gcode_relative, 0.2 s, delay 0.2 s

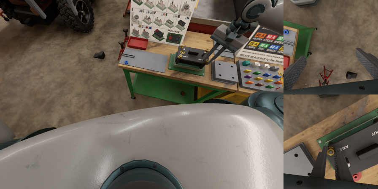R 422 -461 109, 0 0 -100, 87 50 0, 17. L 657 267 294, 0 0 -100, 0 100 0, 128. Head -10 69. Camera 109 -11 557, 35 -6 -93, -17 -98 0

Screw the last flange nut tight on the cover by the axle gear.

T1 G91 G1 X0.5 Y-0.4 Z1.5 A0.0 B0.0 C0.0 S31.4
